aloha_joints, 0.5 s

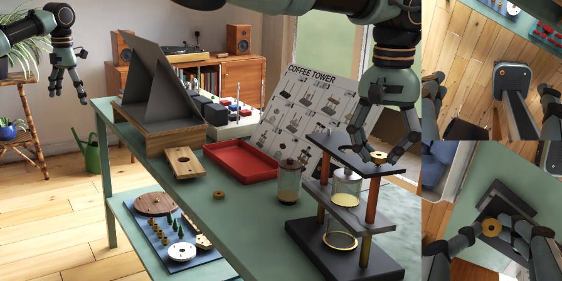R joints 5 63 61 64 -81 -123, 381 -686 250, 0 0 -100, -11 99 0, 20, tips 0 -21 145, 12 16 147, -12 15 146. L joints -4 1 110 0 -106 90, 390 238 193, 0 0 -100, 0 -100 0, 126, tips 0 75 145, 12 -74 147, -12 -74 147. Torso joints 941. Base. Camera -308 -890 525, 72 59 -36, 63 -77 0
[-0.072, 0.009, 1.928, 0.009, -1.856, 1.574, 1.00, 0.000, 0.075, 0.145, 0.012, -0.074, 0.147, -0.012, -0.074, 0.147, 0.082, 1.099, 1.057, 1.117, -1.415, -2.142, 0.16, 0.000, -0.021, 0.145, 0.012, 0.016, 0.147, -0.012, 0.015, 0.146, 0.941, 0.000, 0.000, 0.000]

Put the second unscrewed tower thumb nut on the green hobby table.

[-0.072, 0.009, 1.929, 0.009, -1.856, 1.574, 1.00, 0.000, 0.075, 0.145, 0.012, -0.074, 0.147, -0.012, -0.074, 0.147, 0.078, 1.102, 1.067, 1.114, -1.424, -2.838, 0.04, 0.000, -0.001, 0.137, 0.012, -0.002, 0.140, -0.012, 0.001, 0.140, 0.941, 0.000, 0.000, 0.000]
